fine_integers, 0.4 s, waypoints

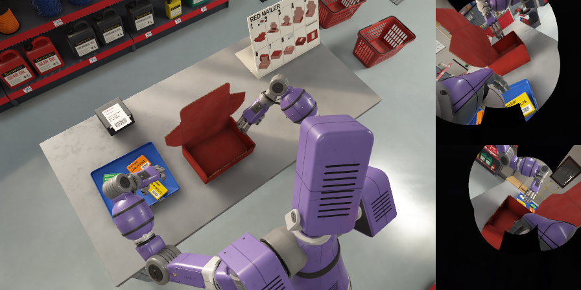R 489 -203 98, 1 2 -100, -2 100 2, 57, tips 15 11 125, 21 83 125, 4 82 125, -13 84 122. L 507 253 62, 0 -4 -100, -20 98 -4, 70, tips 15 -4 124, 21 -89 125, 4 -90 125, -12 -91 122. Base. Camera 89 331 1235, 32 -29 -90, -58 -81 6
48893,-20295,9770,-322,31317,350,5711,1481,1052,12458,2127,8310,12543,420,8217,12471,-1275,8380,12155,50720,25308,6197,3093,-31244,605,7048,1519,-400,12440,2075,-8933,12523,397,-8964,12531,-1225,-9060,12157,0,0,0

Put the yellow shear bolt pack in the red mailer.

48796,-20565,10286,-155,31489,-25,5915,1514,1069,12432,2049,8349,12544,320,8696,12760,-1271,8385,12150,50929,25228,6007,3093,-31236,598,7052,1534,-457,12438,2080,-9013,12548,392,-9010,12532,-1232,-9130,12158,32,35,1
